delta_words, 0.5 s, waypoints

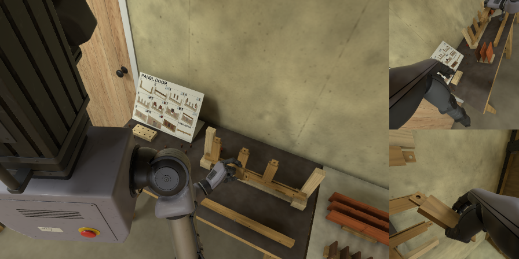R 194 870 554, 93 30 19, 12 -76 64, 37, tips 14 21 124, 23 72 125, 5 72 126, -12 43 56, -28 40 50. L -517 767 742, -1 100 0, -88 -1 -47, 96, tips 15 12 123, 26 -105 124, 5 -106 125, -16 -106 122, -40 -102 103. Base. Camera 1141, 2 74 67, 100 -2 0

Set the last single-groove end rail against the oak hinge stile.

R left 1 away 1 tipaway 0 close 14t505538487i498481495m500480493r500500500l500499500 L right 0 tipaway 0 B469358500
